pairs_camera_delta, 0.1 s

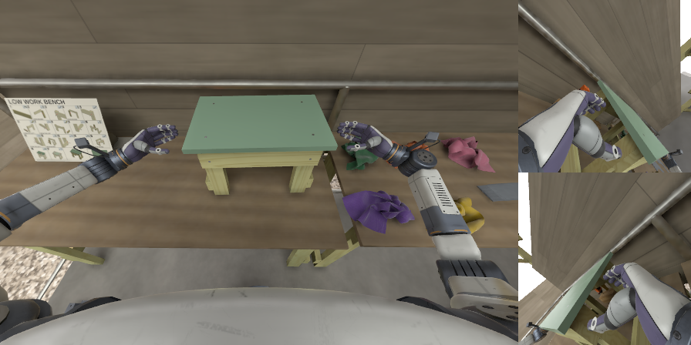R 295 -122 584, -100 2 0, -1 -86 52, 83, tips 15 -2 125, 21 95 125, 4 96 125, -13 96 122, -28 95 107. L -301 -110 578, 100 -2 2, 2 86 -52, 83, tips 15 2 124, 21 -96 126, 4 -96 125, -12 -96 122, -28 -97 106. Base. Head 0 52. Camera 674, 0 -62 -79

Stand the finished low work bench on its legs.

R: position x=+4 y=+10 z=-12 rotation rx=+1.2 ry=-0.6 rz=-0.1 grip=+1 thumb thumb_x=+0 thumb_y=+0 thumb_z=+0 index index_x=+0 index_y=+0 index_z=+0 middle middle_x=+0 middle_y=+0 middle_z=+0 ring ring_x=+0 ring_y=+0 ring_z=+0 little little_x=+0 little_y=+2 little_z=+0 | L: position x=-3 y=+11 z=-12 rotation rx=+1.5 ry=+0.7 rz=+0.1 grip=+1 thumb thumb_x=+0 thumb_y=+0 thumb_z=+0 middle middle_x=+0 middle_y=-1 middle_z=-1 ring ring_x=+0 ring_y=+0 ring_z=+0 little little_x=+0 little_y=+0 little_z=+0 | base forward=+0 left=+0 turn_left=+0.0 | head pan=-0.1 tilt=+0.0
